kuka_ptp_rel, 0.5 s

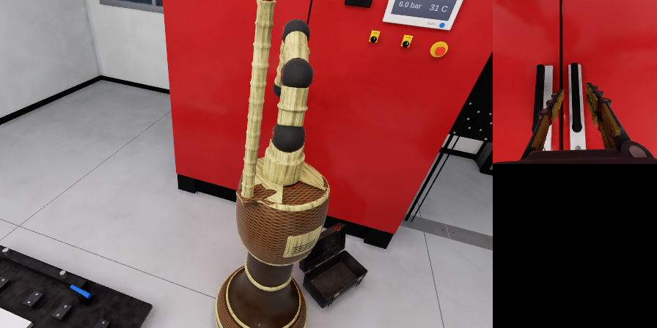R joints 29 12 43 92 29 -31 -17, 661 -422 1108, 62 -62 -48, 71 71 0, 49. Torso joints 322. Camera -766 622 1817, 71 -40 -58, -44 -89 7

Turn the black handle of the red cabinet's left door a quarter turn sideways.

PTP_REL {A1 0.26, A2 2.14, A3 -0.40, A4 -2.06, A5 0.11, A6 0.06, A7 -0.52}
GRIP(38.3)
